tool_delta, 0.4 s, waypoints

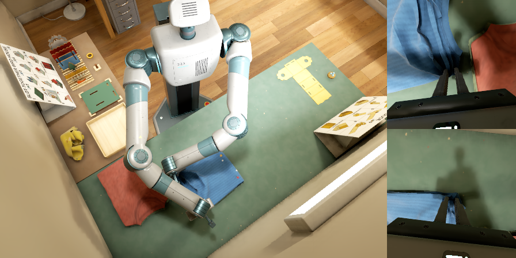R 41 1415 80, 1 100 0, -87 0 -50, 20. L -93 1416 265, 0 100 1, -87 1 -50, 20. Base. Camera 1452, 1 94 35, 100 -1 0

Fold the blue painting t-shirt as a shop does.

R500520501 L501520500500500500500 B500500500
